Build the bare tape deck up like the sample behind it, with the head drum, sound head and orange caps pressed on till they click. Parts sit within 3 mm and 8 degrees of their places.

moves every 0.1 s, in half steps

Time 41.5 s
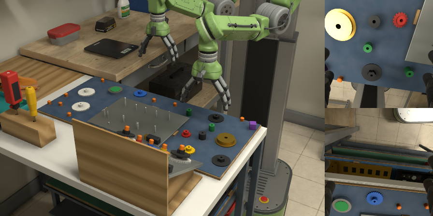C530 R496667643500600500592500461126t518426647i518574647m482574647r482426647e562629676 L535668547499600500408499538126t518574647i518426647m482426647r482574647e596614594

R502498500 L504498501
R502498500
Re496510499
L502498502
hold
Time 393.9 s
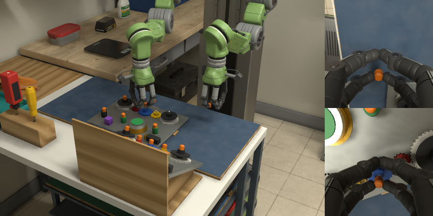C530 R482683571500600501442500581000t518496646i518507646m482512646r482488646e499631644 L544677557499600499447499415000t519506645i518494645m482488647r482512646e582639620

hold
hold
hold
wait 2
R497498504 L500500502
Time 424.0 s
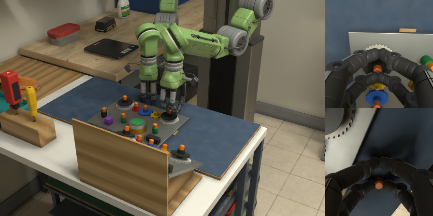C530 R488692598500600500507500600000t518495645i518506645m482512647r482488647e505644671 L509680556499600499447499415000t519505647i518494647m482494646r482504646e564638607

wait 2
L504500503t500491495i500515492m500512494r500487494
Lt500501498i500503497m500501498r500499498
L502498502t500512500i500490499m500490500r500512500
Lt500514500i500486500m500487501r500515501
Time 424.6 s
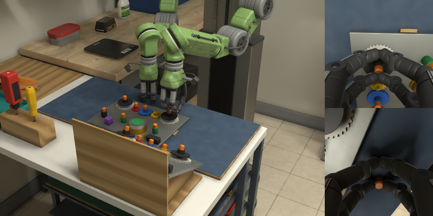C530 R488692598500600500507500600000t518495645i518506645m482512647r482488647e505644671 L509680556499600499447499415000t519507646i518494646m482493646r482505646e564638607

hold
hold
Lr500503500
hold
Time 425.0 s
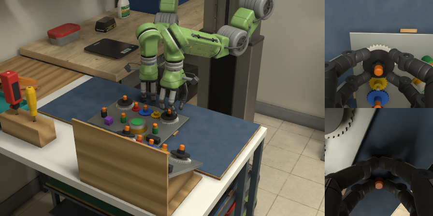C530 R488692598500600500507500600000t518495645i518506645m482512647r482488647e505644671 L509680556499600499447499415023t519520646i518480647m482481647r482520647e564638607

Li500499500
hold
L502502502
L502506502
L500508502
L500508500
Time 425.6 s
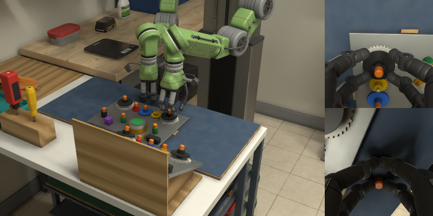C530 R488692598500600500507500600000t518495645i518506645m482512647r482488647e505644671 L509681556499600499447499415024t519520646i518480647m482481647r482520647e564639607

L502506500
L502504502
hold
hold
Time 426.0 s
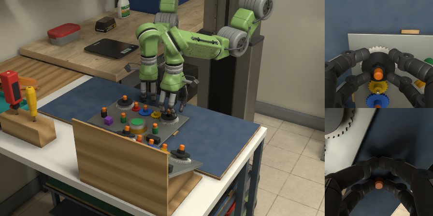C530 R488692598500600500507500600000t518495645i518506645m482512647r482488647e505644671 L509682556499600499447499415024t519520646i518480647m482481647r482520647e565639607

Li500501500m500501500
Lt500495500i500506500m500505500r500495500
hold
Li500506500m500505500r500495500
Lt500495500i500506500m500505500r500495500
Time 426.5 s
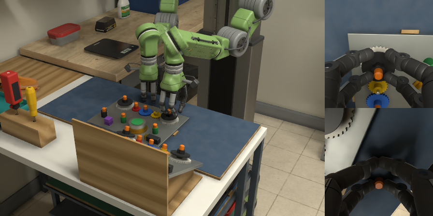C530 R488692598500600500507500600000t518495645i518506645m482512647r482488647e505644671 L509682556499600499447499415013t519515646i518486647m482485647r482515647e565639607

Li500506500m500505500r500495500
Lt500496500i500506500m500501500r500495500
Lt500495500i500506499r500500499
Li500506499r500500499
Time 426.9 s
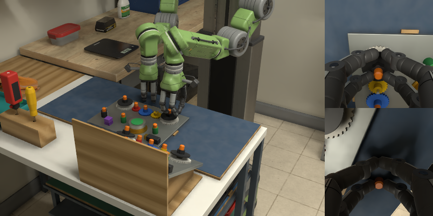C530 R488692598500600500507500600000t518495645i518506645m482512647r482488647e505644671 L509682556499600499447499415000t519509646i518493647m482486647r482514647e565639607

Lt500495500i500504500
Lt500499500i500501500m500503499r500498500
Lt500497498i500505497m500508497r500493498
Lt500494497i500510495m500512495r500489496
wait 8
L500496502
hold
L502496500
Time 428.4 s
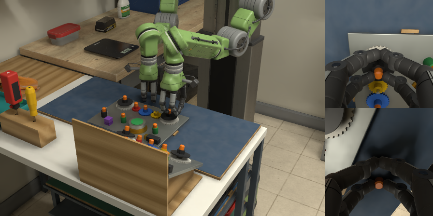C530 R488692598500600500507500600000t518495645i518506645m482512647r482488647e505644671 L509682556499600499447499415000t519507646i518495646m482487646r482513646e564639607

hold
L502498502
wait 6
Lt500498498i500505497m500508497r500493497
Lt500508500i500493500m500498499r500503499
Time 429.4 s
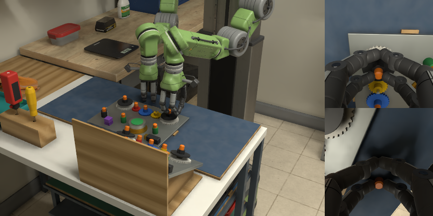C530 R488692598500600500507500600000t518495645i518506645m482512647r482488647e505644671 L509682556499600499447499415000t519507646i518495646m482487646r482512646e565639607

Lt500518501i500481501m500488500r500513500
Lt500519501i500477501m500485500r500515500
Lm500486501
Li500491500m500493500
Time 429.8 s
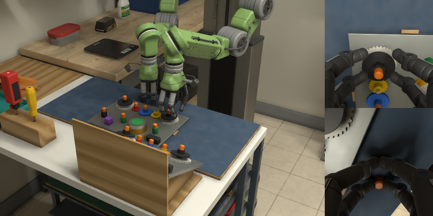C530 R488692598500600500507500600000t518495645i518506645m482512647r482488647e505644671 L509682556499600499447499415035t519526647i518475647m482474647r482526646e565639607

hold
hold
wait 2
L500494502
L500484502
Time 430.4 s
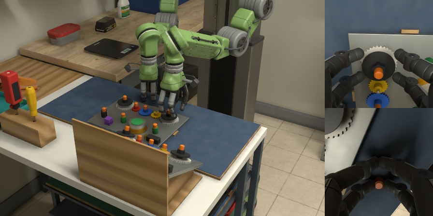C530 R488692598500600500507500600000t518495645i518506645m482512647r482488647e505644671 L509681556499600499447499415040t519528647i518472647m482472646r482528646e565639607

L504470501
L510456500
R502490502e500502498 L529456497500500498500e510470502
R500478502 L551466496
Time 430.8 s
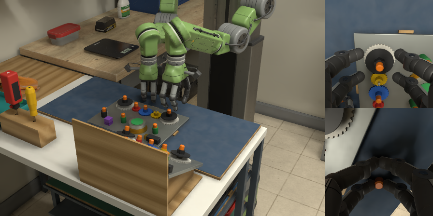C530 R488691598500600500507500600000t518495645i518506645m482512647r482488647e505644671 L512673556499600499447499415040t519528647i518472647m482472646r482528646e565635607

R500460502500492500500 L568474495
R502440502500480500500 L574478492
R505438483500472500500 L574480492
R507450457502468500500 L572484492
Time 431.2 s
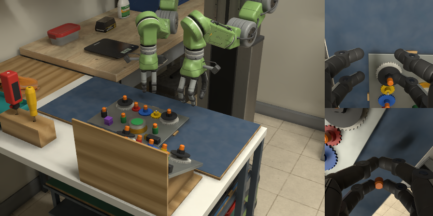C530 R488680596500600499494501600000t518495645i518506645m482512647r482488647e504640668 L528668554499600499447499415040t519528647i518472647m482472646r482528646e573631611

R509470435502466500500 L571484489
R509488422500464500500 L571484487
R509496418500464500500 L573484490
R509498420498466500500 L574480494
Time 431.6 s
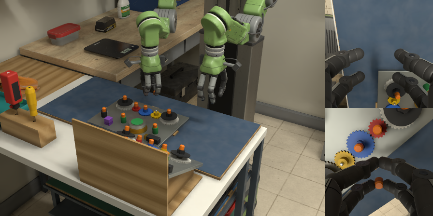C530 R490676580500600501468499595000t518495645i518506645m482512647r482488647e503634652 L543665551499600499447499415040t519528647i518472647m482472646r482528646e579628615

R510506429498470500500 L569480497
R506518436498478500500 L561484498e514474514
R504524454496488499500 L547490498
R502528476 L531494499
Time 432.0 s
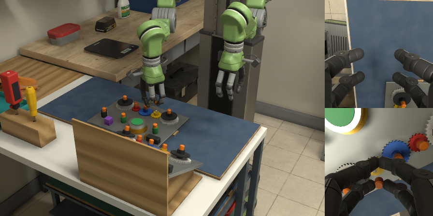C530 R491680566500600502452499588000t518495645i518506645m482512647r482488647e502629640 L557661550499600499447499415040t519528647i518472647m482472646r482528646e583624619

R501522494 L514496500
R500508500 L504496503
hold
R499500504
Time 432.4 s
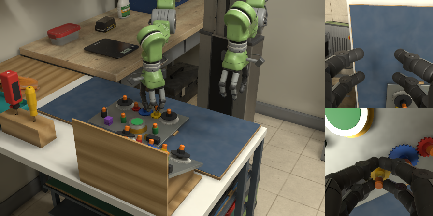C530 R492683565500600500452500588000t518495645i518506645m482512647r482488647e502630640 L559661550500600499447499415040t519528647i518472647m482472646r482528646e583623619

hold
hold
hold
R498500502
R497502504
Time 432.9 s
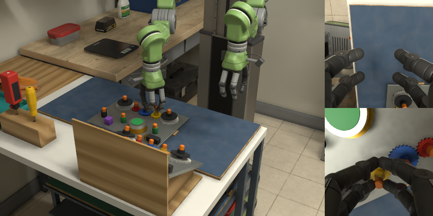C530 R491683565500600500452500588000t518495645i518506645m482512647r482488647e502630640 L559661550500600499447499415040t519528647i518472647m482472646r482528646e583623619

hold
R497500504
R497500504
R498500502
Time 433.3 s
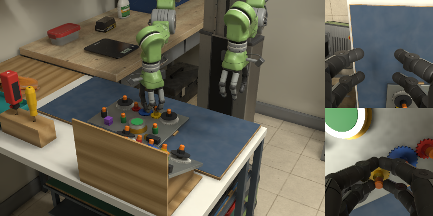C530 R491684565500600500452500588000t518495645i518506645m482512647r482488647e502631640 L559661550500600499447499415040t519528647i518472647m482472646r482528646e583623619

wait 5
R499498504
hold
R499498504
hold
hold
hold
hold
R502498502
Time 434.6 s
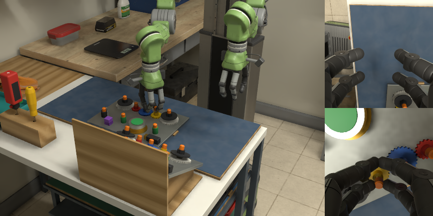C530 R491683565500600500452500588000t518495645i518506645m482512647r482488647e502631640 L559661550500600499447499415040t519528647i518472647m482472646r482528646e583623619

R502500502
hold
R499502504
hold
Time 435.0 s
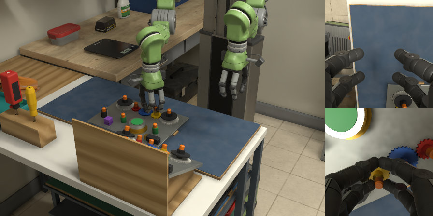C530 R491684565500600500452500588000t518495645i518506645m482512647r482488647e502631640 L559661550500600499447499415040t519528647i518472647m482472646r482528646e583623619

R499502504
R500502502
hold
R499502504
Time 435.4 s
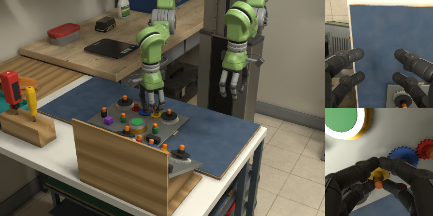C530 R491684565500600500452500588000t518495645i518506645m482512647r482488647e502631640 L559661550500600499447499415040t519528647i518472647m482472646r482528646e583623619

R499504504
R500504502
R500502502
R501502504
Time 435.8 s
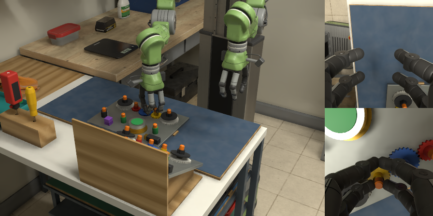C530 R491685565500600500452500588000t518495645i518506645m482512647r482487647e502631640 L559661550500600499447499415040t519528647i518472647m482472646r482528646e583623619

hold
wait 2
Rt500506497i500490495m500486494r500514494
Rt500498499i500500498m500495497r500506497
Rt500489501i500510501m500504499r500496499
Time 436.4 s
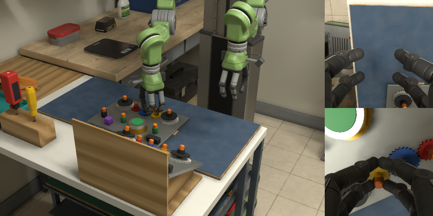C530 R491685565500600500452500588000t518493645i518506645m482512646r482487647e502631640 L559661550500600499447499415040t519528647i518472647m482472646r482528646e583623619

Rt500486501i500514502m500508500r500493500
R500498502m500508500r500493500
Rm500506501
Ri500503500m500502500r500498500
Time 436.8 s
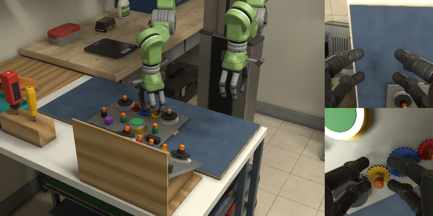C530 R491685565500600500452500588024t518480646i518520647m482520646r482480646e502631640 L559661550500600499447499415040t519528647i518472647m482472646r482528646e583623619

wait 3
R500496502
R499492504
R499488504
R500486502
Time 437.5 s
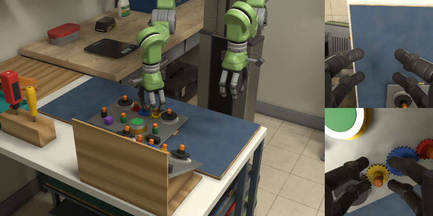C530 R491684565500600500452500588024t518480646i518520647m482520646r482480646e502631640 L559661550500600499447499415040t519528647i518472647m482472646r482528646e583623619

R498486500
R500488502
R500492502
hold
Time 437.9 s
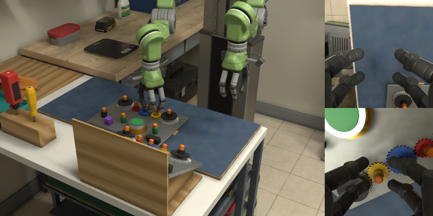C530 R491682565500600500452500588024t518480646i518520647m482520646r482480646e502630640 L559661550500600499447499415040t519528647i518472647m482472646r482528646e583623619

hold
hold
Rt500504500i500495500m500496500r500505500
R501498504
Rt500504500i500495500m500496500
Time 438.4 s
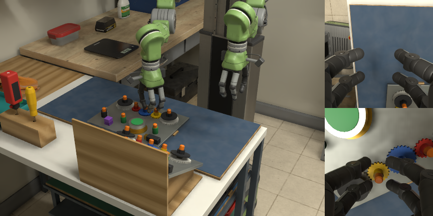C530 R491682565500600500452500588017t518483646i518516647m482517646r482483647e502630640 L559661550500600499447499415040t519528647i518472647m482472646r482528646e583623619

Rt500504500i500495500m500496500r500505500
Rt500504500i500495500m500496500r500505500
Rt500504500i500495500m500496500r500505500
Rt500504500i500495500m500496500r500505500
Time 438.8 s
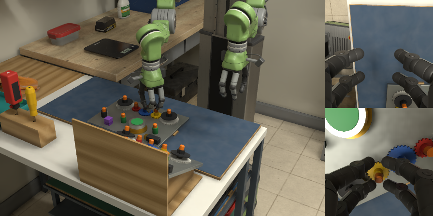C530 R491682565500600500452500588007t518488646i518511647m482513646r482489647e502630640 L559661550500600499447499415040t519528647i518472647m482472646r482528646e583623619

Rt500504500i500495500m500496500r500505500
Rt500504500i500495500m500495500r500505500
Rt500504500i500495500m500495500r500505500
Rt500504500m500495500
